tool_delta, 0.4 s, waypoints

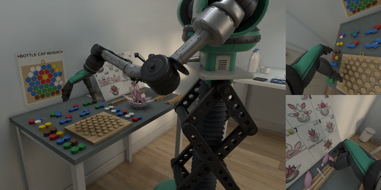R -32 385 1422, -49 87 7, 19 3 98, 12, tips 15 27 124, 15 65 125, 6 43 74, -10 40 66, -21 39 59. L -269 310 868, 0 100 0, 100 0 0, 96, tips 15 12 123, 21 -106 124, 4 -106 125, -13 -107 122, -28 -104 102. Base. Camera 476, 0 32 95, 100 -1 0

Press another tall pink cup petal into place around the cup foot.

R507504497528482453498t500500500i500500500m500500501r500500501l500500501 L500500500500500500500 B500500500
